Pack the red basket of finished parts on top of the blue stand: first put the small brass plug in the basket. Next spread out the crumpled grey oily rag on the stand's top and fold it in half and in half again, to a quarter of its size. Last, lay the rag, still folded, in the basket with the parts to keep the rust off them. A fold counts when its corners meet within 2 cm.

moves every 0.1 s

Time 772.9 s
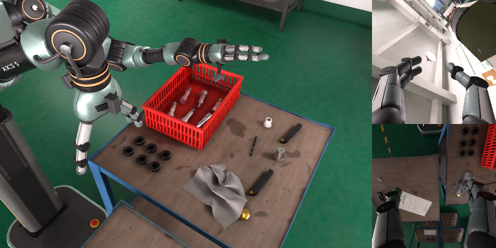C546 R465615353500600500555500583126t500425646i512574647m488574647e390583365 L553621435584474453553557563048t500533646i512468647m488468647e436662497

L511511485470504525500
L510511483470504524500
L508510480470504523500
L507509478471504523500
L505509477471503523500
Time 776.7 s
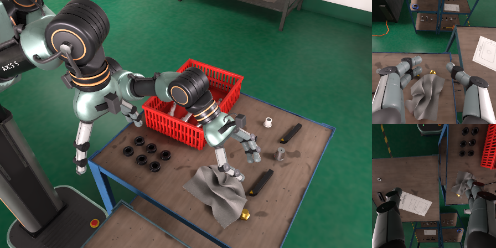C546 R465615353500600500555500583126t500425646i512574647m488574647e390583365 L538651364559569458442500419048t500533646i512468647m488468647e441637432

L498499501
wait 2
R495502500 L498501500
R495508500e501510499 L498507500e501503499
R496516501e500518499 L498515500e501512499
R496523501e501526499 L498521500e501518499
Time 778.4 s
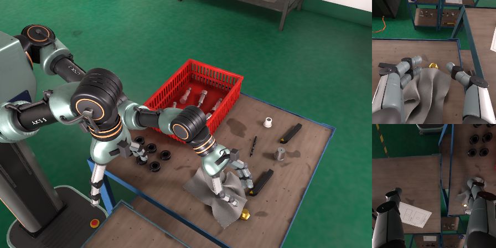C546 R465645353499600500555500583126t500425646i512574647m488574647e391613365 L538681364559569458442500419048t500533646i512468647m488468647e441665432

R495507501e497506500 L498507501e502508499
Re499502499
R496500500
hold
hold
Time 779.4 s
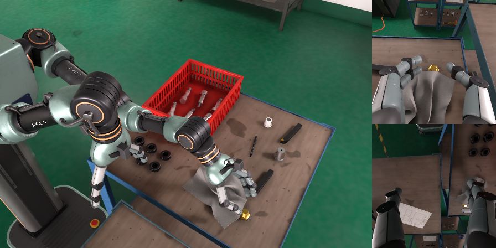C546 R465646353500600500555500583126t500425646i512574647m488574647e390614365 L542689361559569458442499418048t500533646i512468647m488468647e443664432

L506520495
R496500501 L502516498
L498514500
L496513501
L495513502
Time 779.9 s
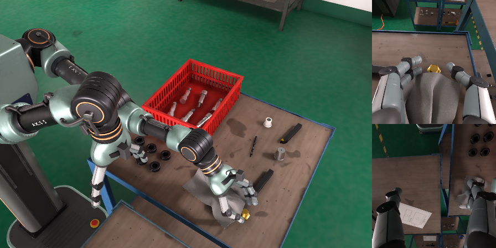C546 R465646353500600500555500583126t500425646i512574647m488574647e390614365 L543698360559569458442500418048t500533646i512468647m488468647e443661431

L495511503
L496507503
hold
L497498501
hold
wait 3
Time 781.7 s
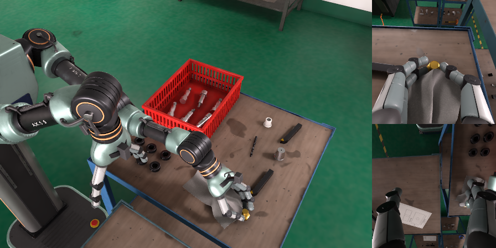C546 R465646353500600500555500583126t500425646i512574647m488574647e390614365 L543700361559569458442500418021t500519646i512481647m488481647e442665432

Lt500495500i500505500m500505500
Lt500499500i500505500m500501500
Li500505500
Li500505500m500500499
Li500505500
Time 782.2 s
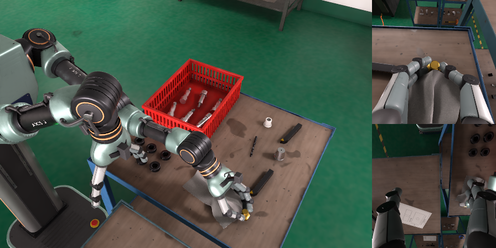C546 R465646353500600500555500583126t500425646i512574647m488574647e390614365 L543700361560569458442500418017t500519646i512487647m488481647e442665432

Lt500497499i500501499m500502499
Lt500491497i500505498m500507498
Lt500485495i500509496m500511497
Lt500483493i500512495m500514496
hold
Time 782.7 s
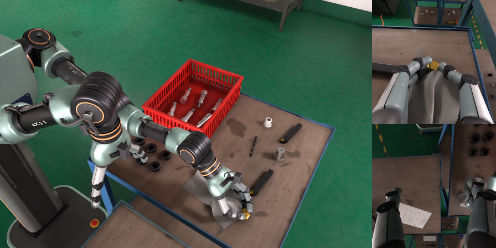C546 R465646353500600500555500583126t500425646i512574647m488574647e390614365 L543700361560568458442500418013t500516645i512488647m488483646e442665432

Lt500484493i500513495
Lt500489496i500509496m500509497
hold
Lt500488495i500511496m500510497
Lt500486494i500512495m500511496
R496498500 L498498501t500485493i500513494m500512495
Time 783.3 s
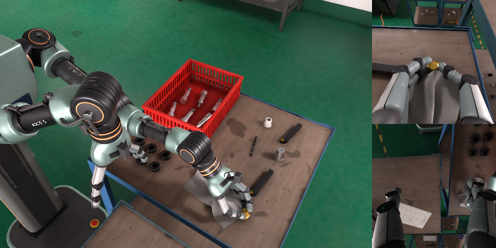C546 R464646353500600500555500583126t500425646i512574647m488574647e390614365 L543700361560569458442500418012t500515645i512488647m488484646e442664432

R496491500e500493499 L498491501m500512496e501487499
R497482500e500484499 L498482501e501478499
R497475501e500477499 L498474501t500491497i500509497m500507498e501472499
R495475501e500476499 L497473501e501472499
R495478501e500479499 L497476501t500490496i500510496e501473499
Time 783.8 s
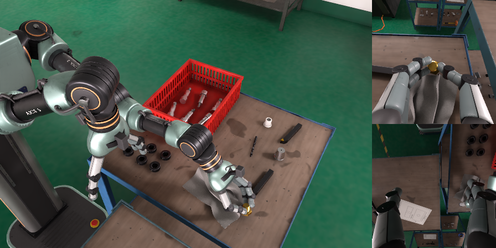C546 R465637353500600500555500583126t500425646i512574647m488574647e390605365 L543692361559569458442500418011t500514645i512488647m488486646e442656432

R496486500e500486499 L497483501t500488495i500511495m500509497e501480499
Lt500486494i500513495m500511496
hold
R496500501
hold
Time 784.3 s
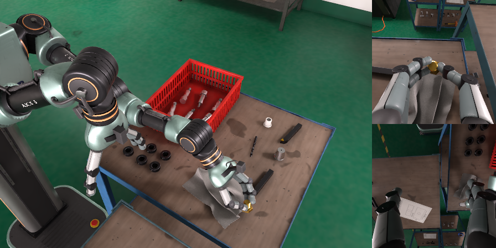C546 R465634353499600500555500583126t500425646i512574647m488574647e390602365 L543688361559569458442500418010t500514645i512488647m488486646e442652432

L497496501
L497494504500499500500
L496489511500497500500
L495482520500495501500
L494475528500493502500
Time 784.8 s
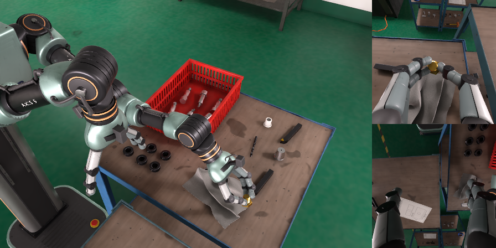C546 R465634353500600500555500583126t500425646i512574647m488574647e390602365 L542685365560569460445500416010t500514645i512488647m488486646e441657433

L494468535500492502500
L494465540501490502500
L494466543501489503500
L494470546501489503500
L494478549501489503500
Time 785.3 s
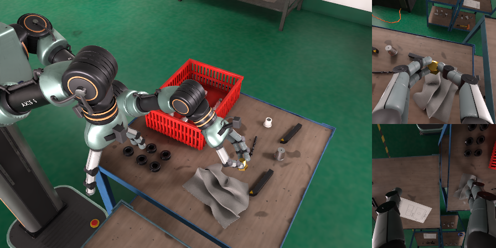C546 R465634353500600500555500583126t500425646i512574647m488574647e390601365 L540669385563572471460498408010t500514645i512488647m488486646e442663440

L493487552501489503500
L493493553500489503500
L494496554500489503500
L494497555501489503500
L493498555501489503500
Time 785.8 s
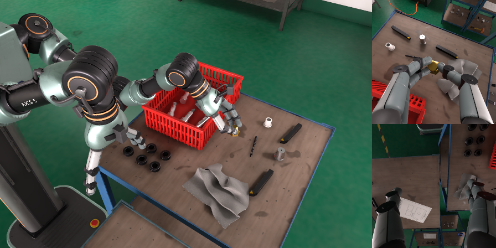C546 R465634353500600500555500583126t500425646i512574647m488574647e390601365 L537666412564575484479497402010t500514645i512488647m488486646e444670454

L492498554501489503500
L493497554501489503500
L493497554501489503500
L493497553501490503500
L493498553501490503500
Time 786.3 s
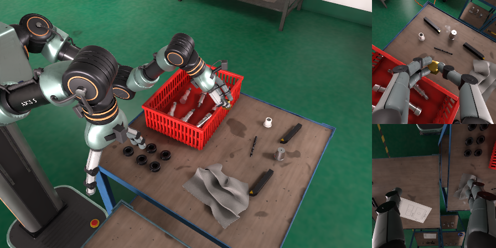C546 R465634353500600500555500583126t500425646i512574647m488574647e390601365 L534665441562578497498498400010t500514645i512488647m488486646e447673474

L493497553501489502500
L493497553501489503500
L493497554500489503500
L493498553500490503500
L493499554501489502500
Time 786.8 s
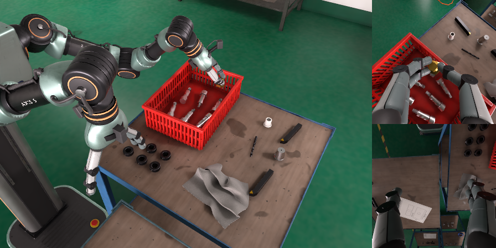C546 R465634353500600500555500583126t500425646i512574647m488574647e390601365 L531665466558581507515498401010t500514645i512488647m488486646e446668498

L493506550501490502500
L494521541500492502500
L495536528500495502500
L497547514
L498550504
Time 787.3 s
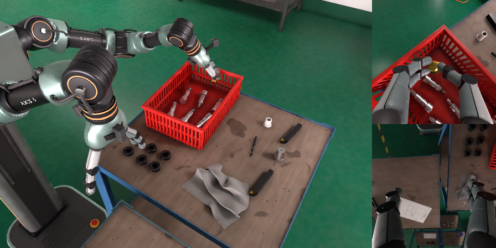C546 R464634353500600500555500583126t500425646i512574647m488574647e390601365 L529679487554583516528500404010t500514645i512488647m488486646e438664519

L498545500
L498536499
L498527499
L498517500
hold
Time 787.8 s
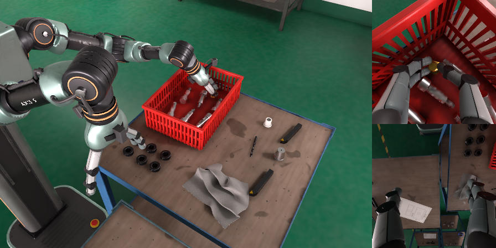C546 R465634353500600500555500583126t500425646i512574647m488574647e390601365 L529697487554583516528500404010t500514645i512488647m488486646e433670519

hold
L498498500
hold
L498499500
L498500500
L498502500
L498503500
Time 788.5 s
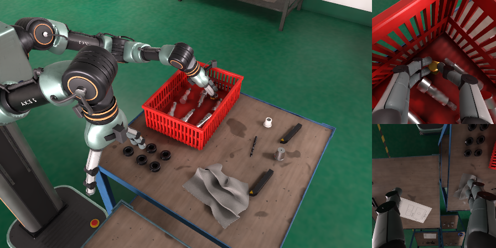C546 R465634353500600500555500583126t500425646i512574647m488574647e390601365 L529698487554583516528500404010t500514645i512488647m488486646e433670519

L498503500
L498498500
hold
hold
hold
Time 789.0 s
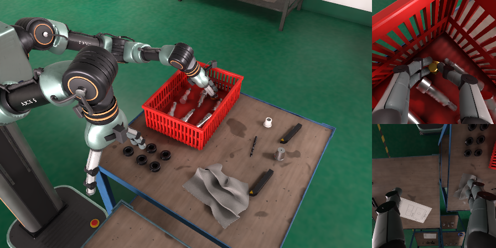C546 R465634353499600500555500583126t500425646i512574647m488574647e390601365 L529698487554583516528500404009t500514644i512489647m488486646e433670519

hold
hold
Lt500490496i500508496m500508497
Lt500497499i500502499m500502499
Lt500501500i500499500m500499500
Lt500502500i500498500m500498500
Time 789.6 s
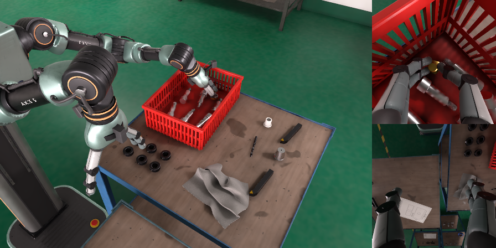C546 R465634353500600500555500583126t500425646i512574647m488574647e390601365 L529698487554583516528500404011t500514645i512488647m488485646e433670520

Lt500503500i500497500m500497500
Lt500504500i500495500m500495500
Lt500511500i500488500m500491500
Lt500508500m500493500
hold
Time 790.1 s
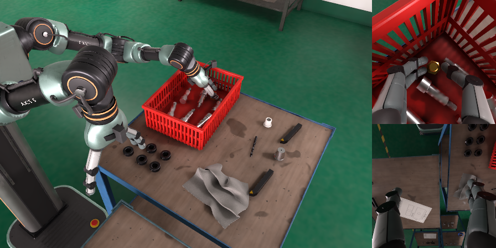C546 R465634353500600500555500583126t500425646i512574647m488574647e390601365 L529698487554583516528500404030t500524645i512478647m488477646e433670520

hold
Li500499500
Lt500501501
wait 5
L498499499
hold
hold
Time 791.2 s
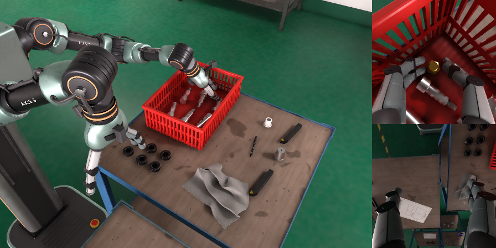C546 R465634353500600500555500583126t500425646i512574647m488574647e390601365 L529699487554583516528500404034t500527646i512475647m488475646e433671519

L498496500
L496487499t500509500i500491500m500491501
L493476498500500499500t500517500i500483500m500482501
L490463497501501498500t500522500i500477500m500477500
L488454497
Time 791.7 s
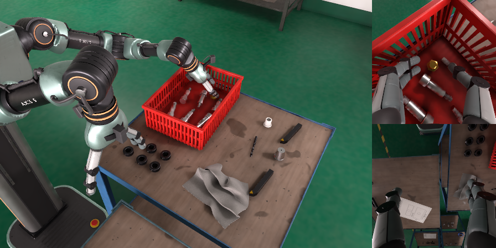C546 R465634353499600500555500583126t500425646i512574647m488574647e390601365 L527690486555582516528500404063t500541646i512461647m488461647e434667522

L487449491500502499500
L488449483500503499500
L492462469501508500500
L497476455501514502500
L501489446500516503500
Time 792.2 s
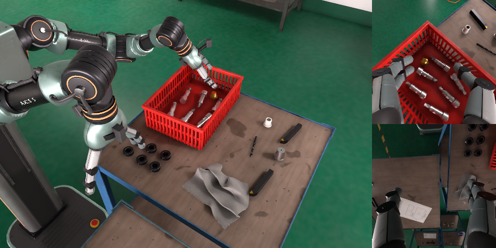C546 R464634353500600500555500583126t500425646i512574647m488574647e390601365 L523670477557581512519501402081t500549646i512451647m488451647e441667511

L503496443500516502500
L503498443500515502500
L502498444500515502500
L502497445500515502500
L502498444500515502500
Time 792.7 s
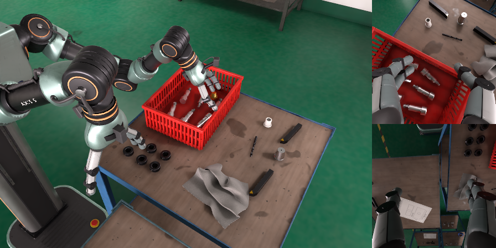C546 R465634353500600500555500583126t500425646i512574647m488574647e390601365 L525669447554584496491501400081t500550646i512451647m488451647e446673480

L503498444500515502500
L502499442501515502500
L499501443502514503500
L496502443503514504500
L493504445504513505500
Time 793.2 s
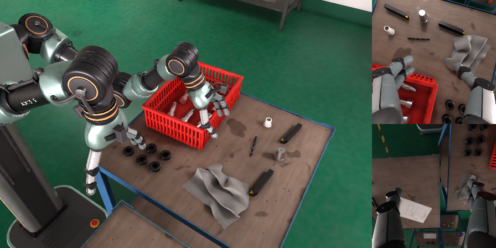C546 R465634353500600500555500583126t500425646i512574647m488574647e390601365 L526669415545588484463502407081t500550646i512451647m488451647e446668454

L491506445505512505500
L489507448505511505500
L489506453505510505500
L491505462504508504500
L493503471503506503500
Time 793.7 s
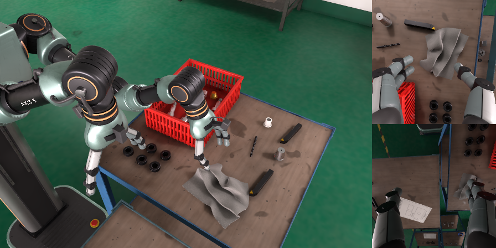C546 R465634353500600500555500583126t500425646i512574647m488574647e390601365 L522673389533593485446505416081t500550646i512451647m488451647e444657436

L496501486
hold
L498500501500500500500
hold
hold
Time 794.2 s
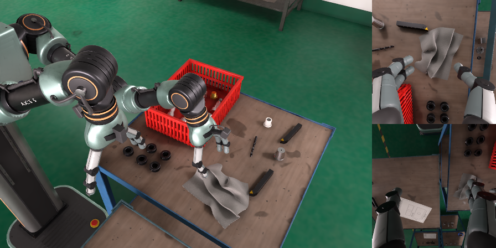C546 R465634353500600500555500583126t500425646i512574647m488574647e390601365 L521674386531594485444506417081t500550646i512451647m488451647e443654434

L498509501501502502500t500504500i500497500m500496500
L498521502502503505500
L498534503504504507500m500497500
L498540503505505508500
L498543503504505508500
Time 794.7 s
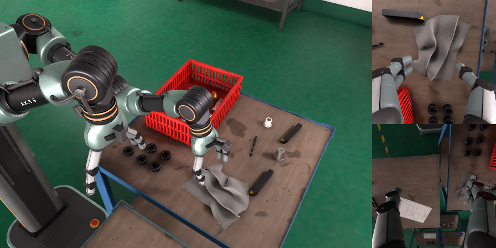C546 R465634353500600500555500583126t500425646i512574647m488574647e390601365 L521684386524596488440505420088t500553646i512448647m488448647e444654435

L498538502503504507500
L498528502
L497519501
L497513501
L497508501
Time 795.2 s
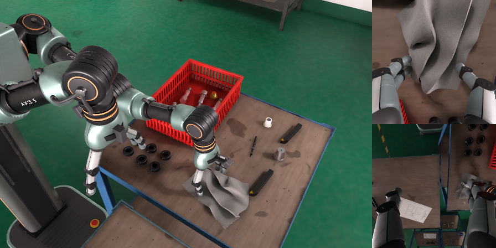C546 R465634353500600500555500583126t500425646i512574647m488574647e390601365 L521701387515598491436503423088t500553646i512448647m488448647e445653435

L498503500
hold
hold
L498501501
Lt500500499
